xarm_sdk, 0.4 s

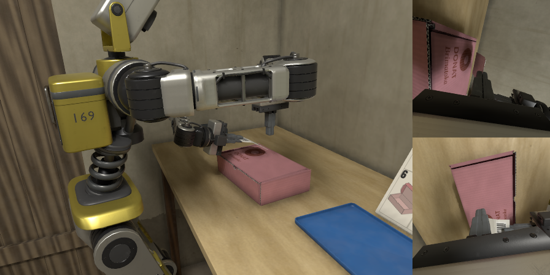R 479 -68 183, 0 0 -100, -100 3 0, 0. L 419 26 143, 97 -1 -25, 25 -2 97, 0. Base. Camera -119 -773 477, 43 84 -32, 88 -47 -5
right.set_servo_cartesian([478.9, -68.0, 183.0, 179.8, 0.0, -91.9])
right.set_gripper_position(0)
left.set_servo_cartesian([419.4, 25.5, 142.8, 104.2, -1.2, 89.2])
left.set_gripper_position(0)
base.move(0.0, 0.0, 0.0)

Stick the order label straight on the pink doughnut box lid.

right.set_servo_cartesian([478.8, -67.9, 182.9, 179.8, 0.0, -91.9])
left.set_servo_cartesian([411.9, -53.2, 133.4, 104.0, -1.2, 89.7])
base.move(0.1, 0.0, 0.0)
